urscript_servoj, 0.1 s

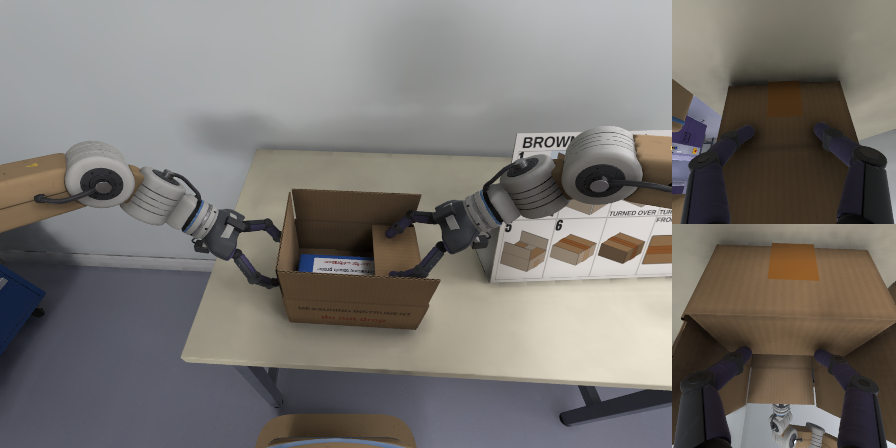R joints 90 43 -107 101 -33 18 -25, 407 -105 119, 2 71 -71, -100 3 1, 73, tips 0 -46 146, 0 44 147. L joints 77 40 -92 92 -45 18 -39, 413 104 86, -2 -71 -71, 100 -3 0, 69, tips 0 43 146, 0 -43 146. Torso joints 482. Base. Head 0 50. Camera 101 1 567, 64 0 -77, 0 -100 0
servoj([1.5721, 0.7539, -1.8634, 1.7715, -0.5750, 0.3066, -0.4440]) # right
rq_move(107) # right
set_thumb([0.000, -0.046, 0.146]) # right
set_index([0.000, 0.044, 0.147]) # right
servoj([1.3407, 0.6989, -1.5998, 1.6046, -0.7809, 0.3125, -0.6793]) # left
rq_move(115) # left
set_thumb([0.000, 0.043, 0.146]) # left
set_index([0.000, -0.043, 0.146]) # left
set_torso([0.482])
set_base([0.000, 0.000, 0.0000])
set_head([-0.0012, 0.8711])

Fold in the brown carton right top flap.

servoj([1.6114, 0.8497, -1.8679, 1.7878, -0.6148, 0.3754, -0.4912]) # right
rq_move(110) # right
servoj([1.3467, 0.7100, -1.5996, 1.6042, -0.7867, 0.3262, -0.6870]) # left
set_thumb([0.000, 0.042, 0.145]) # left
set_index([0.000, -0.043, 0.147]) # left
